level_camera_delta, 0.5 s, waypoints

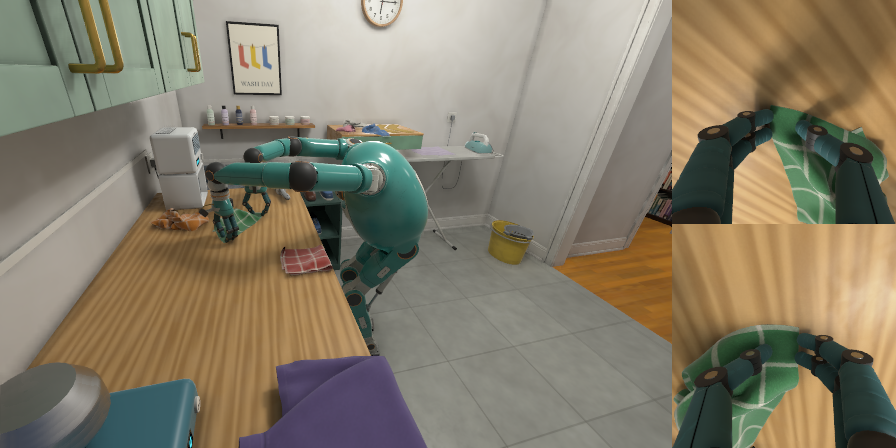R -318 536 1181, -1 100 0, 99 1 14, 26, tips 0 -22 145, 12 22 147, -12 19 147. L -382 536 964, -1 100 1, -79 -1 61, 24, tips 0 22 145, 12 -20 146, -12 -20 146. Base. Camera 1433, 1 44 90, 100 -3 0

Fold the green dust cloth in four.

R500503500500500500484t500507500i500491500m500491500 L500504499500500499485t500493500i500509500m500507500 B500500500
